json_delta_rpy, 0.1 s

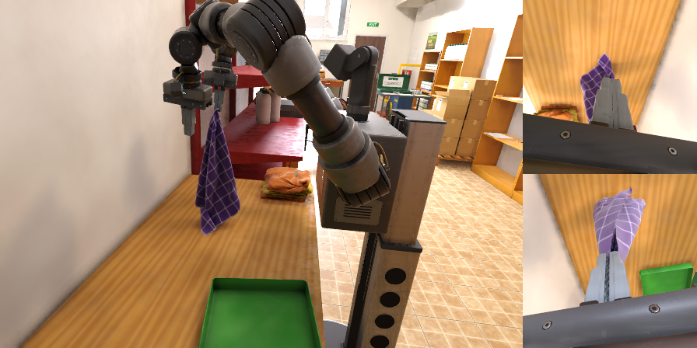R 499 -153 1230, 7 15 -99, -99 -10 -9, 2. L 498 156 1221, 7 -19 -98, 98 -17 11, 0. Base. Camera 224 930 1414, 10 -93 -36, -99 -12 4

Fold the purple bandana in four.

{"right": {"position": {"x": -1.3, "y": 0.5, "z": 2.7}, "grip": 0.00}, "left": {"position": {"x": -0.3, "y": -0.5, "z": 3.5}, "rotation": {"roll": 0.5, "pitch": -0.2, "yaw": -0.6}, "grip": 0.04}}
